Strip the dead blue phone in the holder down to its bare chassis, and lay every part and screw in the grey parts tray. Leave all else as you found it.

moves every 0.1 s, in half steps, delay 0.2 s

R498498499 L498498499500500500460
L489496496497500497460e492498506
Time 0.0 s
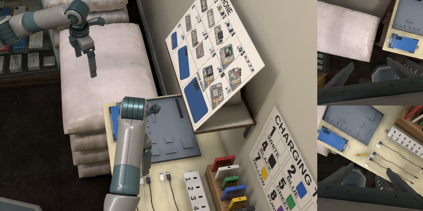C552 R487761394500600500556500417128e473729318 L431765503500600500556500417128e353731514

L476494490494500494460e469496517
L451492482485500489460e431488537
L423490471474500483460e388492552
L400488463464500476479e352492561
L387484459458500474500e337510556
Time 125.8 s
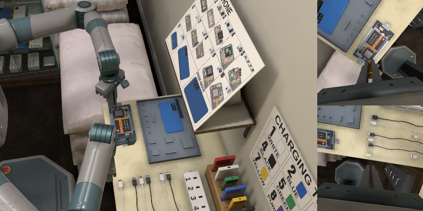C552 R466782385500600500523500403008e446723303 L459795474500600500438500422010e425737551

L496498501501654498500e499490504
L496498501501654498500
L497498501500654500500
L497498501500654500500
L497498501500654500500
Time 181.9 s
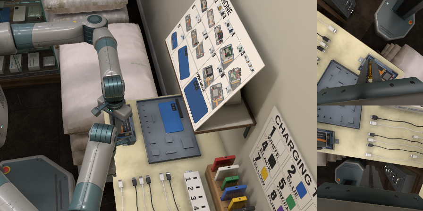C552 R466782385500600500523500403008e446723303 L466794442500600500423500564010e440732523

L496498501500644500500
L497498501500644500500
L497498503500644500500e499494502
L499498504500642500500
L499498502500644500500
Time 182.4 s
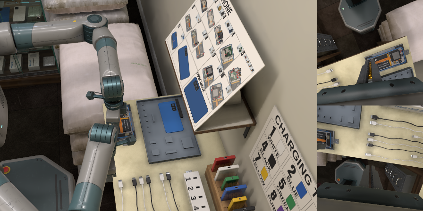C552 R466782385500600500523500403008e446723303 L466794443500600500510500600010e440731523

L499500502500636500500
L497502501500600500500
L497502501500550500500
L497502501500478500500
L497500501500418500500e501502498
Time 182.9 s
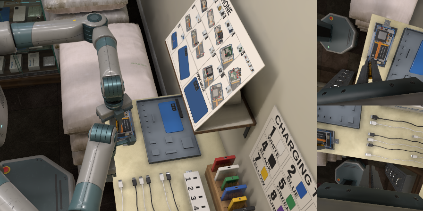C552 R466782385500600500523500403008e446723303 L466794443500600500585500553010e440730523

L496500501500376500500
L496498501500358500500
L496498501500350500500
L497498501500348500500
L497498501500348500500e501504498
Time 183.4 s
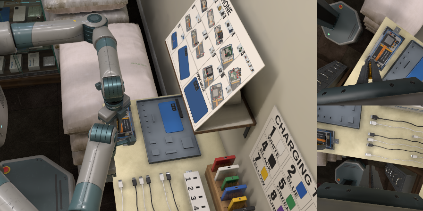C552 R466782385500600500523500403008e446723303 L466795443500600500552500585010e440731523

L498498499500348500500
L498498499500346500500
L498498499500346500500
L499498502500346500500
L499498502500346500500
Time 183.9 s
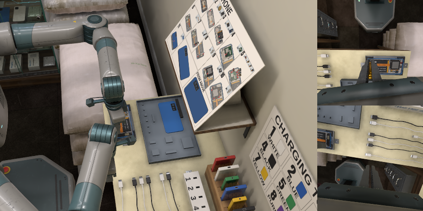C552 R466782385500600500523500403008e446723303 L466795443500600500454500589010e440732523

L499498502500346500500
L499498502500346500500e501504498
L499498502500346500500
L499498502500346500500
L499498504500346500500
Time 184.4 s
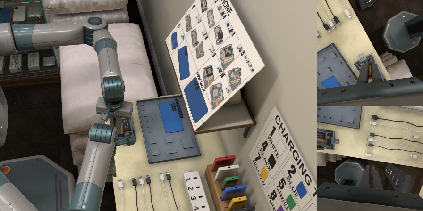C552 R466782385500600500523500403008e446723303 L467795442500600500400500505010e440735523

L499498504500346500500
L497498503500346500500
L497498501500346500500
L496498501499346502500
L496500501499346502500e499514497
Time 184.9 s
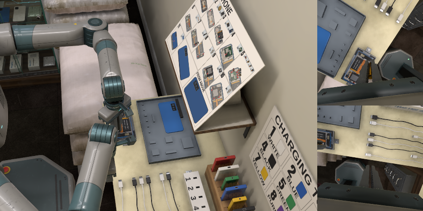C552 R466782385500600500523500403008e446723303 L467795443500600500446500416010e439736523

L496500501499346502500
L497498503500346500500
L497498501500346500500
L497498501501346498500
L497498501501346498500e499514497
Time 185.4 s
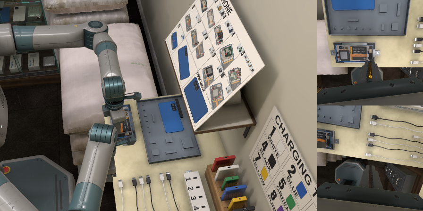C552 R466782385500600500523500403008e446723303 L467795443500600500545500411010e439739522

L496498501501354498500
L497498501498392499500
L497498501
hold
L497498501500490500500
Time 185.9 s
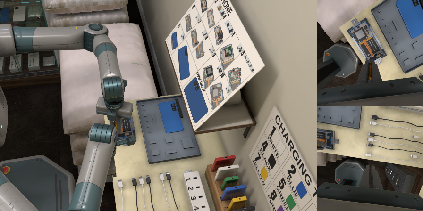C552 R466782385500600500523500403008e446723303 L466795443500600500599500489010e439742522

hold
hold
hold
L497494501
L497492501500508500500
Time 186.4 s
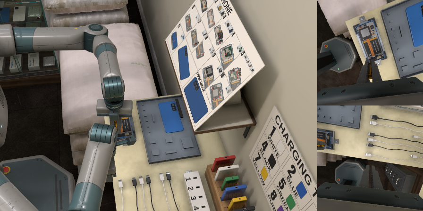C552 R466782385500600500523500403008e446723303 L466795443500600500600500501010e439742522

L497492501500546500500
L497494501500592500500
L499496502500626500500
L499498502500644500500e501482503
L499498502500650500500
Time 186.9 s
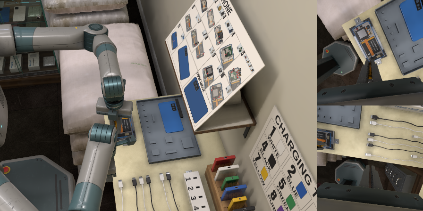C552 R466782385500600500523500403008e446723303 L466794443500600500598500482010e439741522

L497498501500652500500
L497498501500652500500
L498498499500652500500
L498498499500654500500
L498500499500654500500e502486501
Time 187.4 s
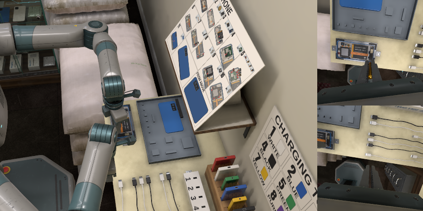C552 R466782385500600500523500403008e446723303 L467794443500600500547500412010e439738522

L497498501500654500500
L497498501500654500500
L497498501500654500500
L497498501500654500500
L497498501500654500500
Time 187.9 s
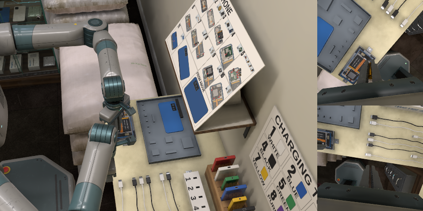C552 R466782385500600500523500403008e446723303 L467794443500600500439500421010e440736523

L497498501500654500500e499490502
L495498503498654499500
L495498503498654499500
L495500503498654499500
L497500501501652498500
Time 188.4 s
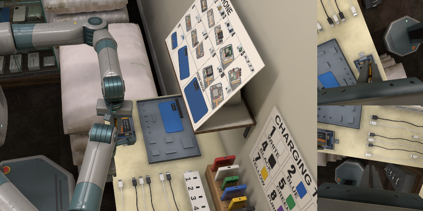C552 R466782385500600500523500403008e446722303 L467794443500600500401500513010e440734523

L497498501501652498500
L497498501501654498500
L497498503500654500500
L497498503500654500500
L497498503500654500500e502488501
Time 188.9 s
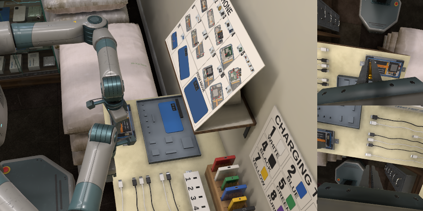C552 R466782385500600500523500403008e446722303 L466794443500600500460500592010e440733523

L497496501500654500500
L499496502500654500500
L499496502500646500500
L497500501500608500500
L497504501500554500500
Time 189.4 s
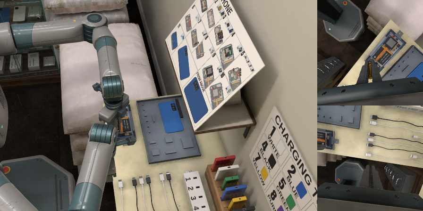C552 R466782385500600500523500403008e446724303 L466794443500600500560500580010e440731524

L497504501500480500500
L497502501500418500500
L497500501500376500500e501500498
L497498501500358500500
L497498501500350500500
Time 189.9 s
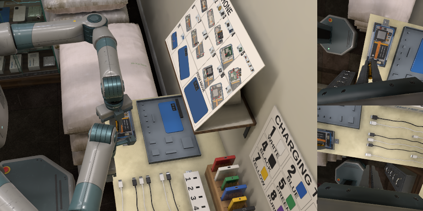C552 R466782385500600500523500403008e446724303 L466795443500600500579500561010e440731524

L497498501500348500500
L497498501500348500500
L497500501500348500500
L497500501500346500500
L498500499500346500500
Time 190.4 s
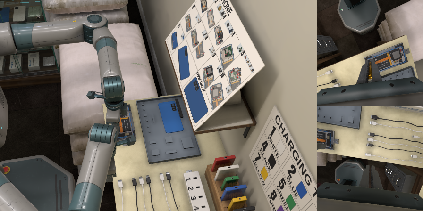C552 R466782385500600500523500403008e446723303 L466795443500600500493500600010e440732524

L498498499500346500500
L497498501500346500500e501504496
L497498501500346500500
L497498501500346500500
L497498501500346500500
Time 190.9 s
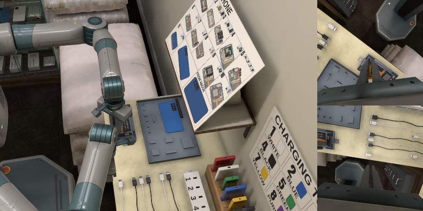C552 R466782385500600500523500403008e446723303 L467795443500600500410500544010e440734523

L497498501500346500500
L496498501499346502500
L496498501499346502500
L496498501499346502500
L496498501500346500500
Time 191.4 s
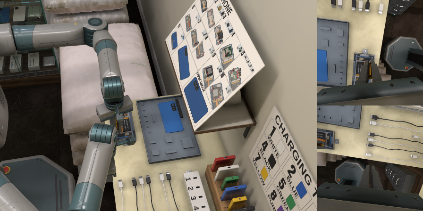C552 R466782385500600500523500403008e446724303 L467795443501600500417501444010e440736523

L496498501498346499500
L497498501498346499500e498510499
L497500503498346499500
L499500504500346500500
L497500503500346500500
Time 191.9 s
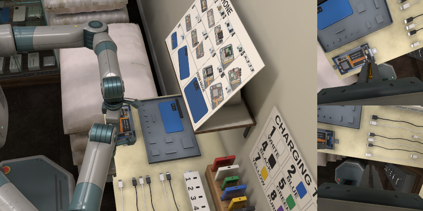C552 R466782385500600500523500403008e446724303 L467795443501600500506500400010e439739522

L497498503500346500500
L497498503500346500500
L497498501498354499500e499516497
L497498501500392500500
hold
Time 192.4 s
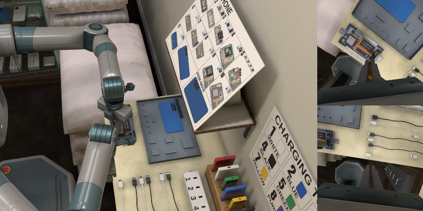C552 R466782385500600500523500403008e446723303 L467795443500600500589500455010e439742522

L497498501500472500500
hold
hold
hold
hold
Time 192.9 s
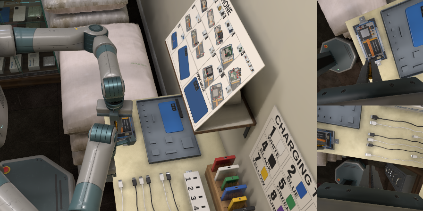C552 R466782385500600500523500403008e446723303 L467795443500600500600500501010e439743522

L497496501
L497494501500508500500
L497492501500546500500
L497494501500592500500
L497496501500626500500
L497498501500644500500
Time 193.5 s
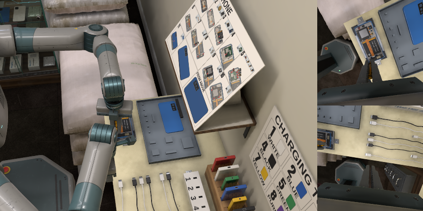C552 R466782385500600500523500403008e446723303 L467795443500600500599500490010e439743522

L498498499500650500500
L498498499500652500500e501482503
L498498499500654500500
L497498501500654500500
L497498501500654500500
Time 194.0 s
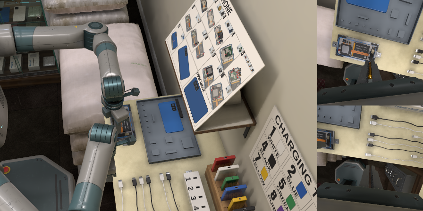C552 R466782385500600500523500403008e446723303 L467795443500600500548500412010e439740522

L497498501500654500500
L497498501500654500500
L497498501500654500500
L496498501500654500500e502482501
L496498501500654500500
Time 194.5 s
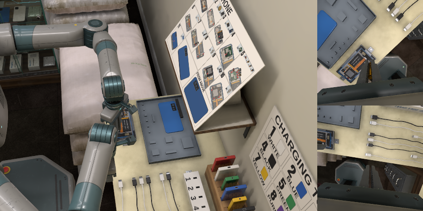C552 R466782385500600500523500403008e446723303 L467794443500600500448500414010e439737523

L496498501501654498500
L496498501501654498500
L497498501500654500500
L497498501500654500500
L497498501500654500500
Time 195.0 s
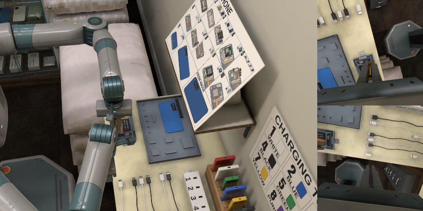C552 R466782385500600500523500403008e446723303 L466795443500600500400500502010e440734523

L497498501500654500500
L497498503500654500500e499492502
L497498503500654500500
L497498503498654499500
L497498503498654499500
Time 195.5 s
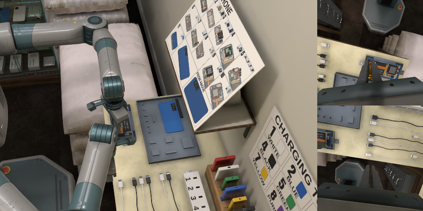C552 R466782385500600500523500403008e446723303 L466795443500600500451500587010e440733523

L497498503500654500500
L499498504500654500500e500492500
L499498502500654500500
L499498502500646500500
L497502501500608500500
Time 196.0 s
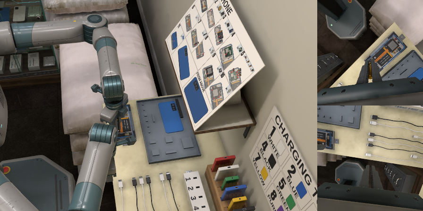C552 R466782385500600500523500403008e446723303 L466795443500600500551500586010e439732524

L497504501500554500500
L497502501498480499500
L497502501498418499500e500506500
L497502501500376500500
L498502499500356500500
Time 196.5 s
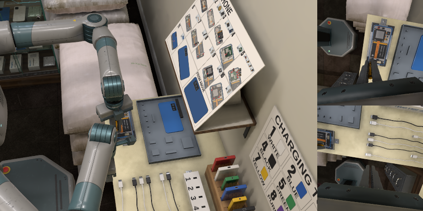C552 R466782385500600500523500403008e446722303 L466795443500600500584500555010e439731524

L498504499500348500500
L498504499500344500500e501508498
L496504499498342499500
L496504499498342499500
L498504499500344500500
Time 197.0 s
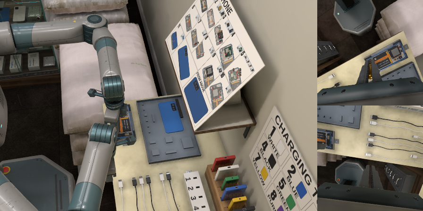C552 R466782385500600500523500403008e446723303 L466795443500600500514500599010e439732524

L498504499500344500500
L498504499500344500500
L498504499498344499500
L500504500498344499500
L500504500498342499500e499514497
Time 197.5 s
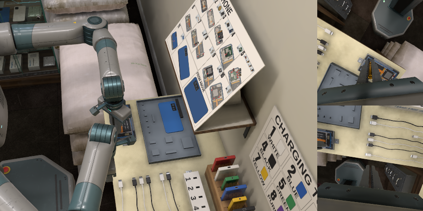C552 R466782385500600500523500403008e446723303 L466795443500600501415500553010e440734523

L500504500498342499500
L500504500500342500500
L500504500500344500500
L500502500500344500500e501512496
L500502500498344499500
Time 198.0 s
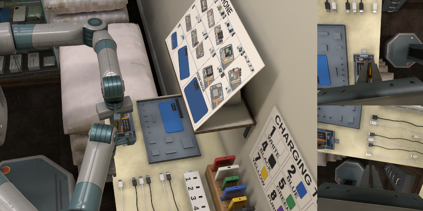C552 R466782385500600500523500403008e446723303 L466795443500600500411500454010e439736523

L500502500498344499500
L497502501498342499500
L497504501498342499500
L495504503500342500500
L495504503500344500500
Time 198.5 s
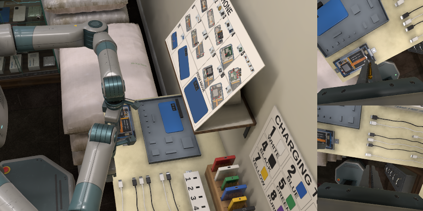C552 R466782385500600500523500403008e446723303 L467795443500600500495500400010e439738523

L496504501500344500500
L496504501498344499500e497520497
L496504501498344499500
L496504499498350499500
L498504499498390499500
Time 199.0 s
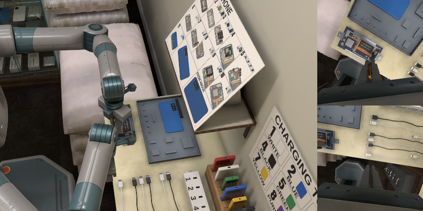C552 R466782385500600500523500403008e446723303 L467795443500600501584500446010e439742522

L498504499498434499500
hold
hold
hold
hold
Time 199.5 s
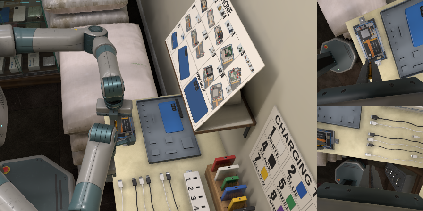C552 R466782385500600500523500403008e446723303 L466795443500600500600500501010e439744522

L498500499e502490501
L498496499500504500500e503476503
L496494499500538500500e504462506
L496494501500574500500
L497496501500606500500
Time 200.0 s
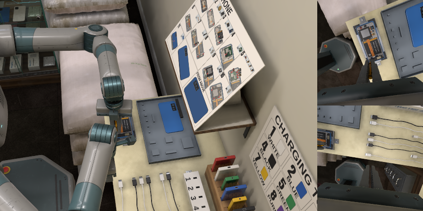C552 R466782385500600500523500403008e446723303 L466795443500600500600500500010e439743522

L497498503499620502500
L499498502500626500500e501482503
L499498502500626500500
L500498500500626500500
L498500499500628500500
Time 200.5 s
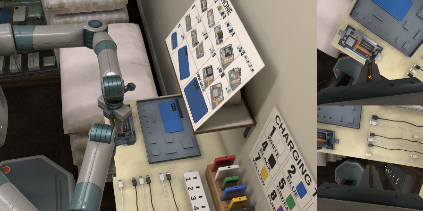C552 R466782385500600500523500403008e446723303 L466794443500600500575500434010e439738523

L498500499500628500500
L497500501500622500500
L497502501500590500500
L497502501500546500500
L497502501500484500500
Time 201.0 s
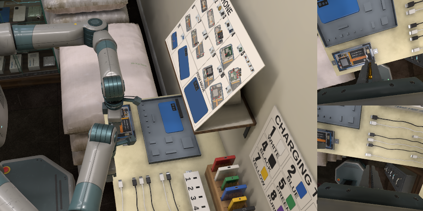C552 R466782385500600500523500403008e446723303 L467795443500600500501500400010e439736523

L497502501500430500500
L497502501500394500500e501506498
L497502501500378500500
L497502503500372500500
L497502503500370500500
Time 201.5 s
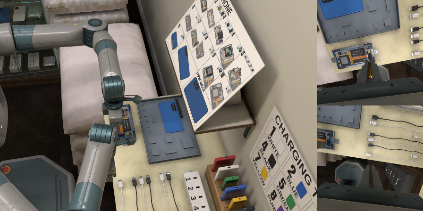C552 R466782385500600500523500403008e446723303 L467795443500600500524500403010e439737523

L497502503500370500500
L497502501500370500500
L497502501500370500500
L496502501500376500500
L497502501498408499500
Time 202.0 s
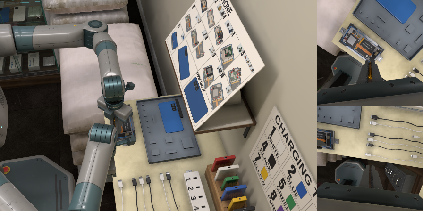C552 R466782385500600500523500403008e446723303 L467795443500600500589500455010e439738523

L497502501498444499500
hold
L497502501500490500500
hold
hold
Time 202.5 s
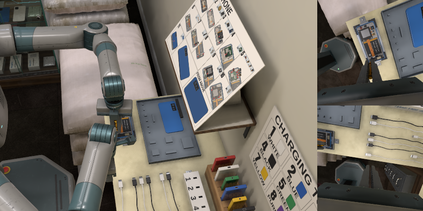C552 R466782385500600500523500403008e446723303 L466795443500600500600500501010e439741523

L497498501
L497496501500506500500
L497494501500544500500e499490502
L497494501500588500500
L497496501501624498500
L497498501500640500500
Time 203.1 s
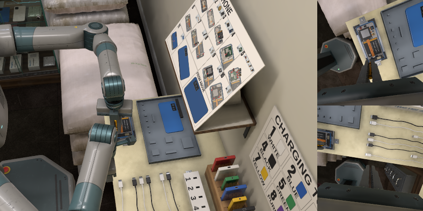C552 R466782385500600500523500403008e446723303 L466795443500600500600500497010e439740522

L500498500500648500500
L498498499500650500500e502486501
L498498499500650500500
L498498499500650500500
L498498499500650500500
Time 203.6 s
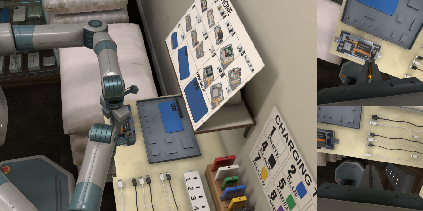C552 R466782385500600500523500403008e446723303 L467794443500600500559500419010e439738523

L498500499500650500500
L496500499500650500500e502486501
L496498499500650500500
L496498501500650500500
L497496501500652500500
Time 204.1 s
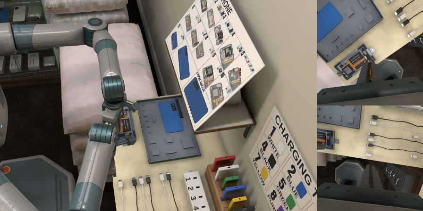C552 R466782385500600500523500403008e446723303 L467795443500600500463500407010e439735523

L497498501500652500500
L497498501500652500500
L497498501500650500500e500492500
L497498501500650500500
L497498501501650498500
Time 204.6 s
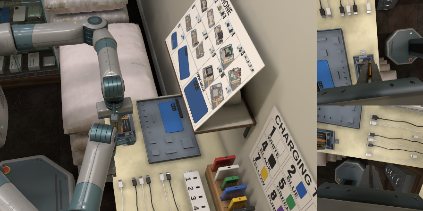C552 R466782385500600500523500403008e446723303 L466794443500600500401500484010e440734523

L497498501501650498500
L497498503500650500500
L497496503500650500500e499492502
L497498503500650500500
L497498501498644499500
